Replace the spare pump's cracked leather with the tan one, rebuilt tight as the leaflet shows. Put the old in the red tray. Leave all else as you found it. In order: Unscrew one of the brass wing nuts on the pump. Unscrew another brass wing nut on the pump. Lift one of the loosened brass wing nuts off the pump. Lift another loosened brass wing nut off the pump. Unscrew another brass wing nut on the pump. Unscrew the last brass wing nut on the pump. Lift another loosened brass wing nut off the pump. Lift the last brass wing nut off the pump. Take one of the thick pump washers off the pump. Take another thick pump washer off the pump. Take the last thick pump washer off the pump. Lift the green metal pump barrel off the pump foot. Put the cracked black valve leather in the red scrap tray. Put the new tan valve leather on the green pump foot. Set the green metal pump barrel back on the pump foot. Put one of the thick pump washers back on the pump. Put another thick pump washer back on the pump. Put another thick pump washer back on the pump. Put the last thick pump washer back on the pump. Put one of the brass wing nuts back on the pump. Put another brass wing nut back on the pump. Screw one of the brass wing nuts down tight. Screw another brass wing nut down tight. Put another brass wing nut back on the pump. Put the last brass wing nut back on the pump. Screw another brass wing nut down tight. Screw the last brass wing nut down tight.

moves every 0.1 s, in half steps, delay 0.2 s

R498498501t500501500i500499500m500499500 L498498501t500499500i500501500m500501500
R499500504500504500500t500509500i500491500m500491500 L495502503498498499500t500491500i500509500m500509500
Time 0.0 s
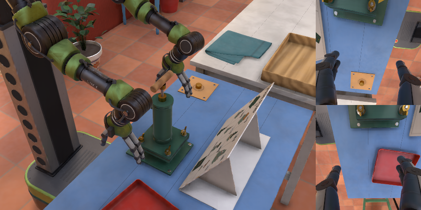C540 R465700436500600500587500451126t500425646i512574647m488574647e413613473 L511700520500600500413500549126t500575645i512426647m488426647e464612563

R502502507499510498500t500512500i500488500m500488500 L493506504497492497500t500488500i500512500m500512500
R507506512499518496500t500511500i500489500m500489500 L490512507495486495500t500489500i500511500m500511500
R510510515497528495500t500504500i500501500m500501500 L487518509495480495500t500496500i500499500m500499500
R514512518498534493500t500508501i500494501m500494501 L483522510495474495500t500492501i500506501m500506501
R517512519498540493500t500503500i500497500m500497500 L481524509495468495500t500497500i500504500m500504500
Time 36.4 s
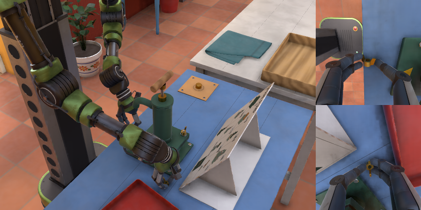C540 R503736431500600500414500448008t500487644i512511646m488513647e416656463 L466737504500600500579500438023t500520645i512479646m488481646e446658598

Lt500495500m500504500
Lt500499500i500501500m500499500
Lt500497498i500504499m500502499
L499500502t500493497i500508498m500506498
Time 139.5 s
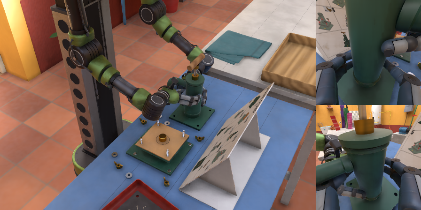C540 R532708522586526544545500411063t500460645i512540647m488540647e426662530 L534723525500527404400500500063t500540645i512460647m488460647e490662620

R495456503 L497452503
R496442501 L497442503
R496432499 L499434502
R496426499 L499428502
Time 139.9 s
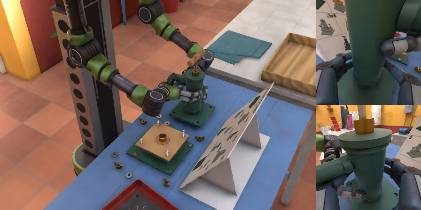C540 R532702523586526544545499411063t500460645i512540647m488540647e424662531 L533717525500526404400500500063t500540645i512460647m488460647e487662622

R496426501 L499428504
R496426501 L497428503
R496434501 L497434503
R496442501 L498444501
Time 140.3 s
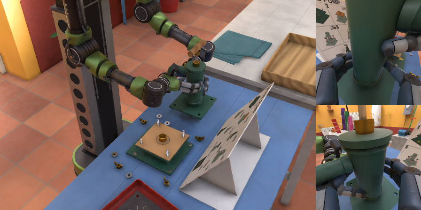C540 R532690522586526544545500411063t500460645i512540647m488540647e422662533 L534705525500527404400500500063t500540645i512460647m488461647e483662625

R496454501 L499456504
R496466501 L499466504
R498476501 L499476504
R496484501
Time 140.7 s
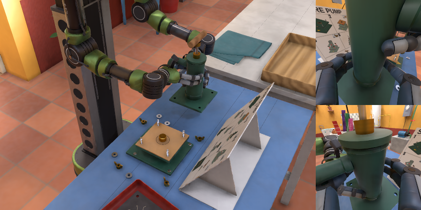C540 R532682522586526544545500411063t500460645i512540647m488540647e421662533 L534697525500526404400500500063t500540645i512460647m488461647e481662626

hold
hold
hold
B500497500
B501488500
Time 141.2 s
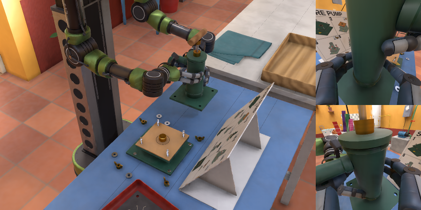C540 R532682522586526544545500411063t500460645i512540647m488540647e421662533 L534697525500526403400500500063t500540645i512460647m488461647e481662626

B501475500
B502463500
B502452500
B503443499
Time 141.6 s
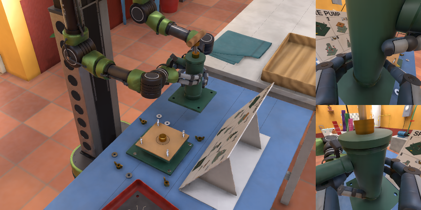C540 R528682516586527544545499411063t500460645i512540647m488540647e417662525 L530697519500526403400500500063t500540645i512460647m488461647e476662618

B503438499
R496492501 B503436500
B503436501
B503439500
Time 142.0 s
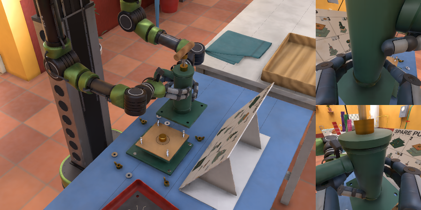C540 R514682493586526544545500411063t500460645i512540647m488540647e404662504 L516697495500526404400500501063t500540645i512460647m488461647e464662597

B503445500
B503454500
B502464500
B501476499
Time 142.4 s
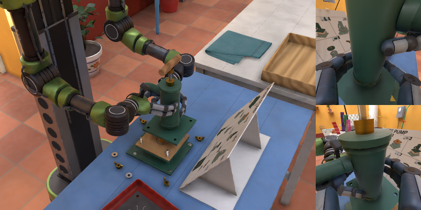C540 R502682472586526544545500411063t500460645i512540647m488540647e392662484 L504697475500526404400500500063t500540645i512460647m488461647e452662576

B500489500
hold
hold
hold
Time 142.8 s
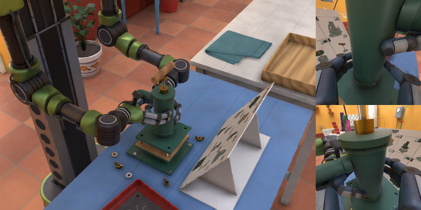C540 R499682467586526544545500411063t500460645i512540647m488540647e389662478 L501697470500526404400500500063t500540645i512460647m488461647e449662571

hold
hold
hold
hold
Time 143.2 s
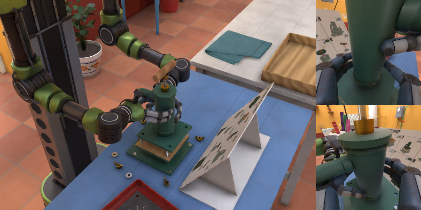C540 R500682468586526544545499411063t500460645i512540647m488540647e389662478 L501697471500526403400500500063t500540645i512460647m488461647e449662571

hold
hold
R493496509 L495498509
R490500512 L490500512
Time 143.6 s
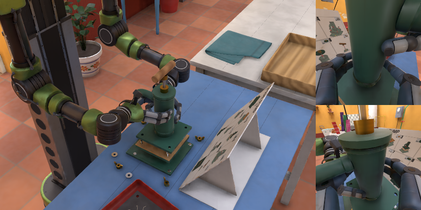C540 R500682468586526544545499411063t500460645i512540647m488540647e389662478 L501697470500526403400500500063t500540645i512460647m488461647e449662571

R487502515 L487504515
R487502515500500500500 L489504518
R488498511
hold
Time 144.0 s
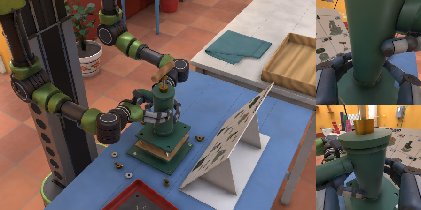C540 R498683470586526544545499411063t500460645i512540647m488540647e387662479 L500698472500526403400500500063t500540645i512460647m488461647e447662572

L497494503
hold
R496492501
L497494503
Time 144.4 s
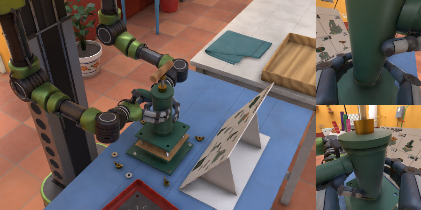C540 R498683470586526543545499411063t500460645i512540647m488540647e387662480 L500698473500526403400500500063t500540645i512460647m488461647e447662572

hold
R495492503
R495492505
hold
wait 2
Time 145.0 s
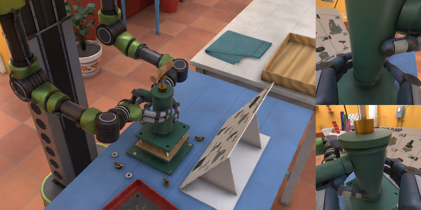C540 R498683471586526543545499411063t500460645i512540647m488540647e387662480 L500699473500526403400500501063t500540645i512460647m488461647e447662572

R496494501501500502500 L498496499
R494496498 L496500499
R494500498 L496502499
R496500499 L498502499
R496502501 L498504501
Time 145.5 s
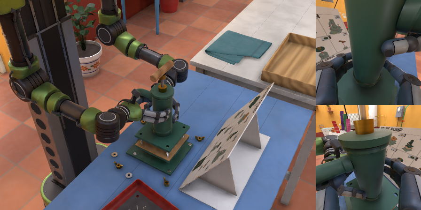C540 R498684470586527543545499411063t500460645i512540647m488540647e387662480 L500699473500526403400500500063t500540645i512460647m488461647e447662572

R496502501 L498504501
R495504503 L497506503
R495504503 L498506501
L498504501500500500500
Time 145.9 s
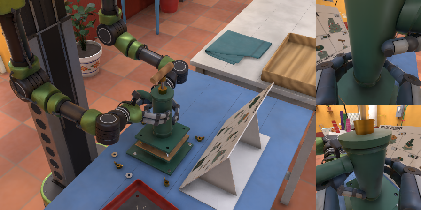C540 R498686470586527543545499411063t500460645i512540647m488540647e387662480 L500701473500526403400500501063t500540645i512460647m488461647e448662572

hold
R496494501
hold
hold
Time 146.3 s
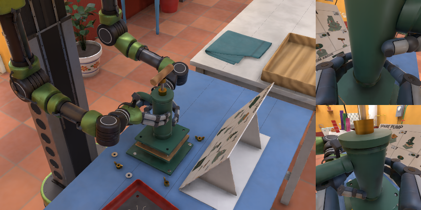C540 R498687470586527543545499411063t500460645i512540647m488540647e387662480 L500702473499526404400500501063t500540645i512460647m488461647e448662572

R495500503 L497502503
R495508503 L497510503
R495514503 L499516504
R496514501 L499516502
R496512501 L499514502
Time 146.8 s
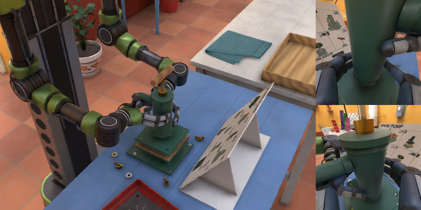C540 R498689470586527543545499411063t500460645i512540647m488540647e387662480 L499704473499526404400500501063t500540645i512460647m488461647e448662571

R496510501 L498512501
R496504501 L498508501
R496502501 L498504501
R496498501 L498500501
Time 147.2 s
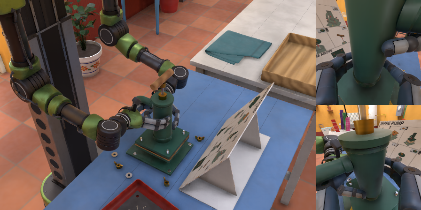C540 R498692470586527543545499411063t500460645i512540647m488540647e388662479 L500707473500526403400500500063t500540645i512460647m488461647e449662571

hold
hold
hold
R495500503t500515498i500488499m500488499 L498500501t500485498i500512499m500512499
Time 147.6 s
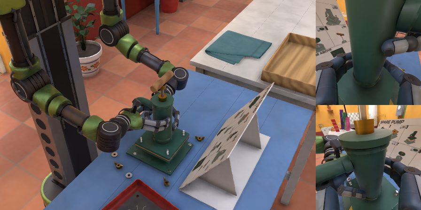C540 R498693470586527543545499411063t500460645i512540647m488540647e388662479 L500708473500526404400500501063t500540645i512460647m488461647e450662570

Rt500499500i500499500m500499500 L497500503t500501500i500501500m500501500
Rt500498500i500501500m500501500 L498498506t500502500i500499500m500499500
R494502500t500497500i500502500m500502500 L498498506t500502500i500497500m500497500
R488508499t500497500i500503500m500503500 L497496512t500503500i500496500m500496500
R479512494t500492500i500507500m500508500 L496496520t500507500i500492500m500492500
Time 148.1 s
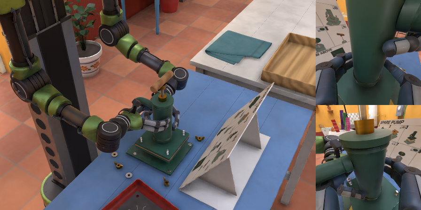C540 R498693470586526543545499411067t500458645i512542647m488542647e388662479 L500708473500526403400500501068t500543645i512458647m488459647e450662570

R468508489t500491500i500507500m500507500 L498492531i500495500m500494500
R459500482t500494500i500504500m500505500 L500490537
R449486475t500498500m500501500 L498484549
R439480472t500501500 L498482558502500501500
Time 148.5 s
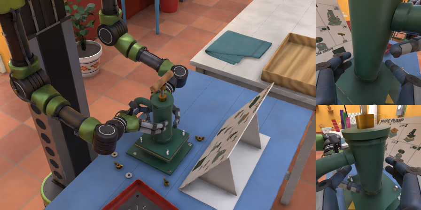C540 R493694468586526543545500411082t500450645i512549647m488548647e387662480 L500707477499526403400500501080t500549645i512452647m488452647e448662572

R445484474500506508500 L498482560506498502500
R460496480501514517500 L500486552513496504500
R477512487501522527500 L501498540521492506500
R488522490501524532500 L502508530529490508500
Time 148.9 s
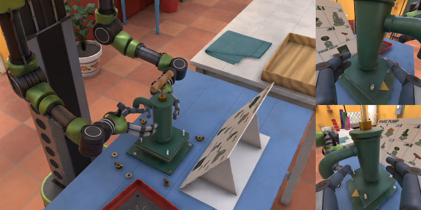C540 R484692463586530541542502409081t500450645i512549647m488549647e383661485 L500705487500529404400499500081t500550645i512452647m488452647e442661573

R493530490502526536500 L502518523535488510500
R493530488502526536500 L502520521537488510500
R490532485502526538500 L502520521537486510500
R487530480502524538500 L502520523537486508500
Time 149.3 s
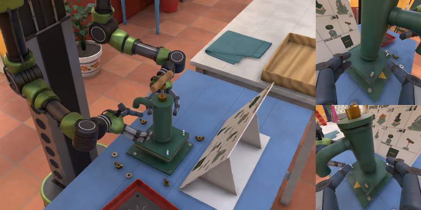C540 R482698461583550527525511404081t500450645i512549647m488549647e380661488 L500708492504549413401494491081t500550645i512452647m488452647e439661575

R484530477502524538500 L499520525537488508500
R482530476504524538500 L499520525537488508500
R482532476504524538500 L499520525537488510500
R482530476504524538500 L499518527537486510500
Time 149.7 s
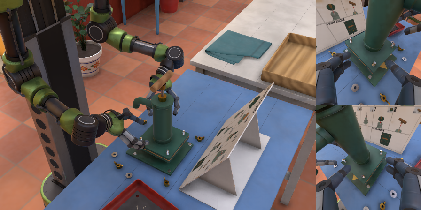C540 R480703457574565518510516402081t500450645i512549647m488548647e379660489 L501712496507566425402492483081t500550645i512452647m488452647e437660576

R482530474502524538500 L499518527537486510500
R482530476502524538500 L501518527537488508500
R484532477502524538500 L501518527537488508500
R485534479502524536500 L503518526537488508500
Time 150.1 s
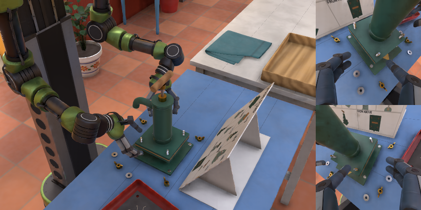C540 R477709452559581509491518402081t500450645i512549647m488548647e379661488 L501716501508581442404490473081t500550645i512452647m488452647e437660577

R485534479502524536500 L504518524537486510500
R485534481502526536500 L507518521537486510500
R485532481502526538500 L510518517535486508500
R486532482500526537500 L510520515535486508500
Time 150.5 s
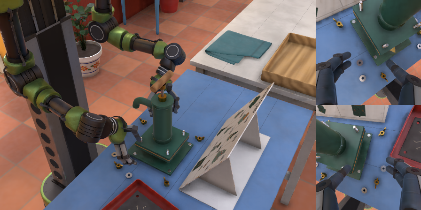C540 R474716448540591504473516405081t500450645i512549647m488548647e381661485 L502719506507592462407492464081t500550645i512452647m488452647e440661576

R485532479500524537500 L513520512535486508500
R483532481502524536500 L514522510535486508500
R483530479501522534500 L514520510533486507500
R485526481501520532500 L509518511529488506500
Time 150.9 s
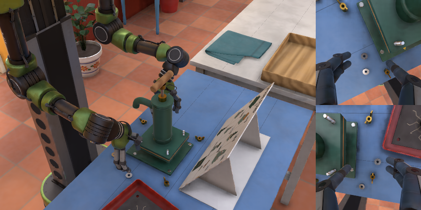C540 R470723444516599500454507411081t500450645i512549647m488548647e385662482 L504724509504599486411497454081t500550645i512452647m488452647e445662573

R489520487499516525500 L507512510524490505500
R490516491501514519500 L503510511517494505500
L502504507510496503500
hold
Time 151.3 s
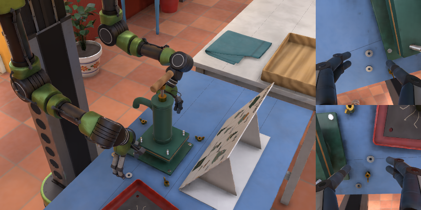C540 R468727442501600499445500416081t500450645i512549647m488548647e389662479 L506726511501600500414501449081t500550645i512452647m488452647e450662570

hold
L498500501
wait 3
R500500500
hold
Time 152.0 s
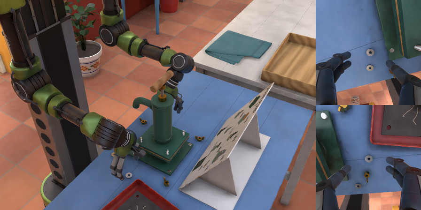C540 R468727441501600500445500417081t500450645i512549647m488548647e389662478 L506727511501600501415501448081t500550645i512452647m488452647e451662570

R500500500
R500500500
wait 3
Lt500501501i500498500m500498500
Lt500507502i500492501m500492501
Lt500514502i500486501m500486501
Lt500520501i500483501m500483501
Lt500519499i500482499m500482499
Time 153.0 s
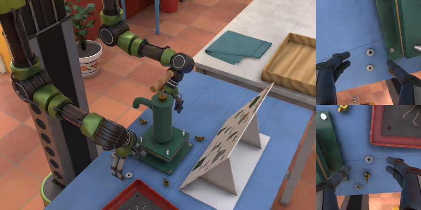C540 R468727441501600500445500417081t500450645i512549647m488548647e389662478 L506727511501600501415501448094t500556647i512445648m488445648e450662570

Li500487498m500486498
Lm500492499
hold
Li500498500
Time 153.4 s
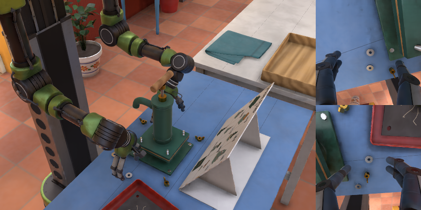C540 R468727441501600500445500417081t500450645i512549647m488548647e389662478 L506727511501600501415501448126t500575646i512427647m488426647e451662570

Rt500499501i500501500m500501500
Rt500492502i500508501m500508501
Rt500485502i500517501m500514502
Rt500480500i500521500m500517501
Rt500482498i500514499m500518499
Rt500488498i500511498m500513498
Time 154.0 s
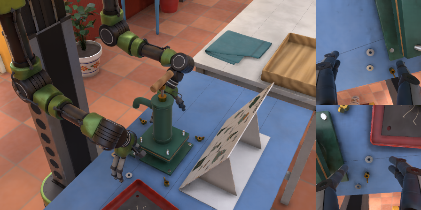C540 R468727441501600500445500417108t500437647i512563648m488561648e389662478 L506727511501600501415501448126t500576646i512426647m488426647e451662570

hold
hold
hold
R498504501499500502500t500509500i500491500m500492500 L500504500t500491500i500509500m500509500
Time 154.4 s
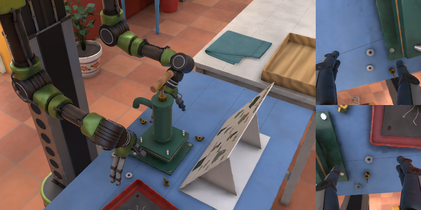C540 R468727441501600500445500417126t500425645i512574646m488574647e389662478 L506727511501600501415501448126t500576646i512426647m488426647e451662570

R498510499t500513500i500488500m500488500 L499510498t500488500i500512500m500512500
R498514499t500512500i500488500m500488500 L499516496i500511499
R498514499t500511500i500489500m500489500 L497518495t500490499i500510499m500510499
R498514499t500512500i500488500m500489500 L499516496t500490499i500511499m500510499
R498514499t500511500i500488500m500489500 L499516496t500489499i500513500m500511499
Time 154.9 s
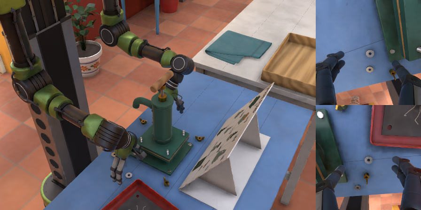C540 R468729441500600499445499417105t500438646i512560647m488560647e390662478 L506729510501600501415501448107t500563646i512439646m488439647e451662570

R498514499t500511500i500489500m500489500 L499516496t500489500i500513501m500512500
R498514499t500511497i500488496m500489498 L497514495498500501500t500488498i500513495m500513497
Rt500511493i500488492m500489494 L497510497t500487493i500513491m500513492
Rt500512487i500487486m500488488 Lt500487489i500513486m500513487
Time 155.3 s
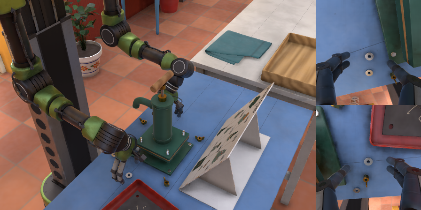C540 R468732441500600499445499417077t500452645i512546646m488547647e390662477 L506732509501600501415501448078t500549645i512454646m488453646e452662569

R498500501t500512486i500489487m500488485 Lt500487486i500512488m500512487
Rt500512490i500490491m500489489 Lt500488490i500510492m500511491
Rt500501500i500501500m500501500 Lt500491494i500503497m500504496
Rt500507496i500495497m500496498 Lt500497498i500503499m500503499
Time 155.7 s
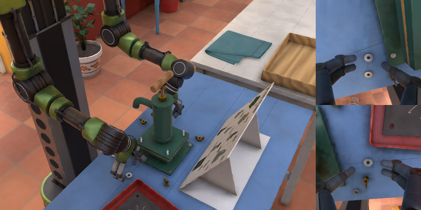C540 R468733441500600499445499417044t500469630i512529631m488530631e390662478 L505733509500600500415500448043t500531631i512471631m488471631e452662569

Rt500502499i500497499m500497499 L500500500t500499499i500501500
R500510500t500502497i500498498m500497497 L500510500t500497499i500503499m500503499
R500520500t500502500i500498500m500497499 L498520499t500498500i500502500m500502500
R500528500t500506498i500497499m500496498 L498528501t500497499i500502499m500502499
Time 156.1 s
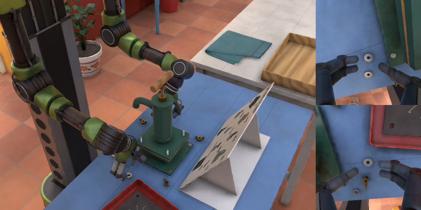C540 R468733441500600499445499417040t500471629i512527630m488529631e390662477 L506733509500600500415500448039t500529629i512473631m488472631e452662569

R499528502t500511495i500493497m500492497 L498528501t500500501i500501500m500501500
R499526502t500502500i500498500m500498500 L498526501
R499524502t500497502i500501501m500501501 L498524501
L498516501
